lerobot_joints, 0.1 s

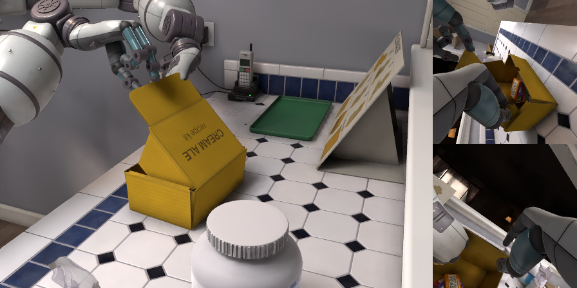R joints 79 11 -67 121 -21 -113 59, 675 95 246, 64 -19 -74, 74 -9 66, 17, tips 21 32 153, 23 84 155, 9 54 93. L joints 105 66 -92 110 102 -30 -69, 734 213 124, 61 -9 -79, 4 100 -9, 0, tips 21 -44 152, 25 -61 154, 9 -56 79. Torso joints 488. Base. Camera 1149 -580 474, -39 82 -41, 90 43 0
{"right_j1.pos": 79.2, "right_j2.pos": 10.7, "right_j3.pos": -66.5, "right_j4.pos": 121.2, "right_j5.pos": -21.5, "right_j6.pos": -112.8, "right_j7.pos": 58.6, "right_grip.pos": 14, "right_thumb_x.pos": 21.4, "right_thumb_y.pos": 32.0, "right_thumb_z.pos": 153.1, "right_index_x.pos": 22.7, "right_index_y.pos": 84.0, "right_index_z.pos": 155.0, "right_middle_x.pos": 8.8, "right_middle_y.pos": 54.5, "right_middle_z.pos": 92.7, "left_j1.pos": 105.3, "left_j2.pos": 65.8, "left_j3.pos": -91.6, "left_j4.pos": 110.5, "left_j5.pos": 101.6, "left_j6.pos": -30.3, "left_j7.pos": -69.0, "left_grip.pos": 0, "left_thumb_x.pos": 20.8, "left_thumb_y.pos": -44.0, "left_thumb_z.pos": 151.8, "left_index_x.pos": 25.5, "left_index_y.pos": -61.4, "left_index_z.pos": 154.1, "left_middle_x.pos": 8.9, "left_middle_y.pos": -55.9, "left_middle_z.pos": 78.6, "t1.pos": 487.7, "forward.pos": 0.0, "left.pos": 0.0, "turn_left.pos": 0.0}

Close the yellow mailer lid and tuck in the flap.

{"right_j1.pos": 78.7, "right_j2.pos": 10.9, "right_j3.pos": -67.2, "right_j4.pos": 119.3, "right_j5.pos": -21.6, "right_j6.pos": -110.7, "right_j7.pos": 60.1, "right_grip.pos": 14, "right_thumb_x.pos": 21.3, "right_thumb_y.pos": 31.9, "right_thumb_z.pos": 153.1, "right_index_x.pos": 23.0, "right_index_y.pos": 83.6, "right_index_z.pos": 154.8, "right_middle_x.pos": 8.8, "right_middle_y.pos": 55.0, "right_middle_z.pos": 92.4, "left_j1.pos": 105.1, "left_j2.pos": 65.7, "left_j3.pos": -91.7, "left_j4.pos": 110.2, "left_j5.pos": 101.8, "left_j6.pos": -30.3, "left_j7.pos": -69.3, "left_grip.pos": 0, "left_thumb_x.pos": 24.8, "left_thumb_y.pos": -60.0, "left_thumb_z.pos": 146.8, "left_index_x.pos": 27.5, "left_index_y.pos": -46.3, "left_index_z.pos": 148.0, "left_middle_x.pos": 8.9, "left_middle_y.pos": -56.4, "left_middle_z.pos": 79.0, "t1.pos": 488.6, "forward.pos": -0.2, "left.pos": 0.0, "turn_left.pos": 0.0}
